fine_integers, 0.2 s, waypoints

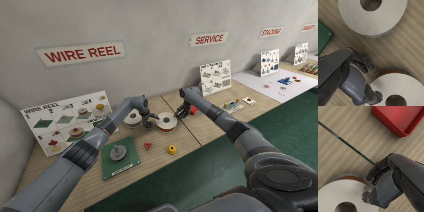R 614 -308 63, -12 76 -64, 9 -63 -77, 27, tips 17 25 124, 25 68 125, 6 68 125, -13 40 67. L 605 -131 72, -2 -76 -65, -3 -65 76, 56, tips 17 -13 124, 27 -85 125, 6 -86 125, -13 -40 66. Base. Camera 131 -24 657, 71 -21 -67, -28 -96 0
61432,-30782,6264,-22586,-1678,809,2653,1700,2510,12364,2548,6849,12465,560,6778,12494,-1312,4039,6667,60510,-13098,7153,22766,-423,-80,5649,1686,-1267,12382,2702,-8485,12490,560,-8646,12486,-1310,-4007,6638,0,0,0

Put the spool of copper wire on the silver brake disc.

61228,-29790,5539,-22587,-1675,791,2634,1710,2508,12368,2540,6868,12469,560,6832,12472,-1315,4012,6686,60304,-13879,5831,22766,-428,-68,3568,1686,-2307,12374,2602,-7385,12490,560,-7446,12486,-1318,-4006,6649,4,0,3
